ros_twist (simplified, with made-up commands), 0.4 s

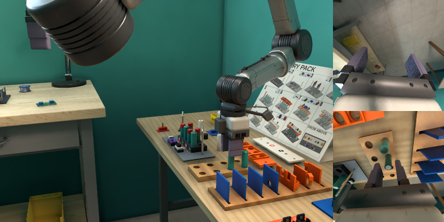R 88 -84 77, 0 0 -100, -51 86 0, 33. L 442 193 394, 0 0 -100, 0 100 0, 94. Base. Camera 56 836 439, 22 -94 -26, -97 -23 -1

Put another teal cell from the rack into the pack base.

right_twist: {linear: {x: 0.002, y: -0.003, z: -0.034}, angular: {x: 0.00, y: 0.00, z: 0.00}}
right_gripper: {position: 0.008}
left_twist: {linear: {x: 0.000, y: 0.000, z: 0.000}, angular: {x: 0.00, y: 0.00, z: 0.00}}
left_gripper: {position: 0.094}
cmd_vel: {linear: {x: 0.000, y: 0.000}, angular: {z: 0.000}}
